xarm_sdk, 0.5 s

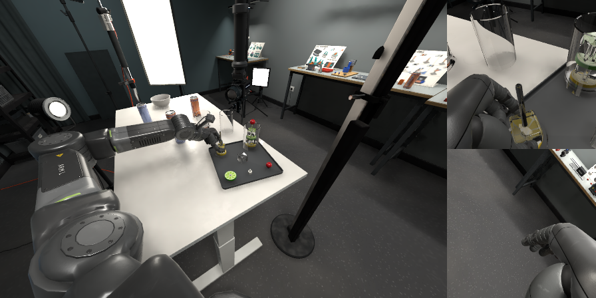R 355 -429 300, 0 0 -100, 100 0 0, 96, tips 15 -12 123, 21 106 124, 4 106 125, -13 107 122, -28 104 102. L 490 423 42, 26 -43 -86, -85 -52 0, 17, tips 15 -25 124, 15 -69 125, 6 -45 63, -10 -43 56, -22 -42 51. Base. Head 39 36. Camera 92 56 462, 59 52 -62, 63 -77 -4
right.set_servo_cartesian([355.0, -429.1, 300.2, -179.9, -0.1, 90.1])
right.set_gripper_position(850)
right.move_thumb(14.9, -12.0, 123.1)
right.move_index(21.1, 105.6, 124.2)
right.move_middle(3.9, 106.3, 125.3)
right.move_ring(-12.6, 106.7, 121.6)
right.move_little(-28.2, 104.4, 102.2)
left.set_servo_cartesian([489.6, 423.5, 41.6, 179.8, -30.2, -58.5])
left.set_gripper_position(148)
left.move_thumb(14.7, -25.3, 124.5)
left.move_index(15.1, -69.3, 125.3)
left.move_middle(6.5, -44.8, 62.6)
left.move_ring(-9.9, -42.8, 55.7)
left.move_little(-21.8, -41.7, 51.1)
base.move(0.0, 0.0, 0.0)
head.move(39.5, 35.7)

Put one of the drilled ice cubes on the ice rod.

right.set_servo_cartesian([354.9, -429.1, 300.2, -180.0, -0.1, 90.1])
left.set_servo_cartesian([489.8, 423.5, 41.9, 179.8, -30.2, -58.5])
left.set_gripper_position(190)
left.move_thumb(14.9, -21.7, 124.7)
left.move_index(15.3, -72.7, 125.4)
left.move_ring(-10.0, -43.1, 55.6)
left.move_little(-21.5, -41.7, 51.1)
head.move(39.4, 35.6)
